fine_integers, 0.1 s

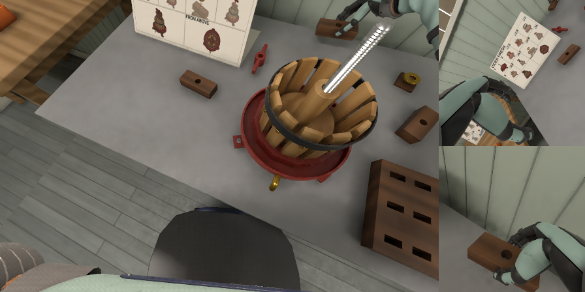R 776 -314 65, 11 46 -88, 97 -23 0, 39, tips 13 12 104, 20 64 106, 5 64 105. L 443 385 365, 7 19 -98, -93 37 1, 56, tips 13 -5 104, 20 -74 105, 6 -73 105. Base. Camera 243 6 397, 35 5 -94, 7 -100 -2
77619,-31433,6454,-21831,-17339,-5429,3893,1280,1214,10444,1977,6363,10565,497,6371,10546,44302,38483,36491,-16612,24627,1799,5634,1290,-453,10439,2045,-7367,10547,569,-7328,10484,0,0,0

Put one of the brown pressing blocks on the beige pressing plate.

74484,-27837,9289,-21777,-17334,-5428,2425,1390,2967,10145,1892,5498,10437,488,5518,10339,44280,38473,36505,-16610,24622,1797,5638,1295,-457,10442,1968,-7394,10461,565,-7331,10480,-3,2,0
